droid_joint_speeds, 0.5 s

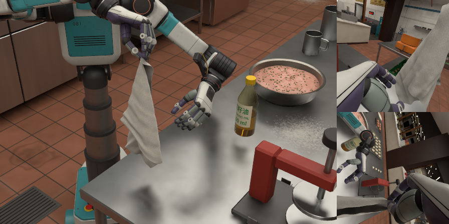R joints 113 12 -84 79 97 -50 -29, 575 168 420, 54 13 -83, -4 99 14, 0, tips 16 46 118, 21 59 122, 4 57 122, -12 53 120, -28 56 107. L joints 13 49 7 108 85 -62 35, 514 272 186, 8 -82 -57, -100 -9 0, 42, tips 15 -20 122, 21 -76 123, 4 -76 123, -13 -77 120, -28 -78 107. Torso joints 425. Camera 1591 122 914, -83 10 -55, 11 99 1

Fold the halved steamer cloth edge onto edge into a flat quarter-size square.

[0.08, 0.08, -0.08, 0.23, -0.34, 0.16, 0.23, 1.00, 0.000, 0.000, 0.000, 0.000, 0.000, 0.000, 0.000, 0.000, 0.000, 0.000, 0.000, 0.000, 0.000, 0.000, 0.000, 0.00, 0.00, 0.00, 0.00, 0.00, 0.00, 0.00, 0.55, 0.000, 0.000, 0.000, 0.000, 0.000, 0.000, 0.000, 0.000, 0.000, 0.000, 0.000, 0.000, 0.000, 0.000, 0.000, 0.000]
